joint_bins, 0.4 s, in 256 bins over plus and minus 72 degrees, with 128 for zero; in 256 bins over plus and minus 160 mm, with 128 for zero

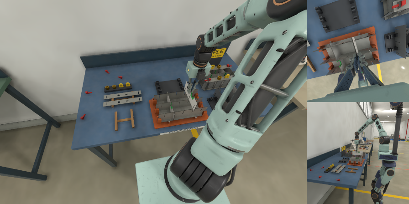R joints 53 30 35 112 -24 45 -4, 437 -186 169, 0 0 -100, -1 -100 0, 2. Torso joints 402. Base. Camera -8 120 729, 58 -12 -81, -20 -98 0

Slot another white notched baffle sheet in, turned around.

124 133 123 130 123 121 132 0 128 128 128 128
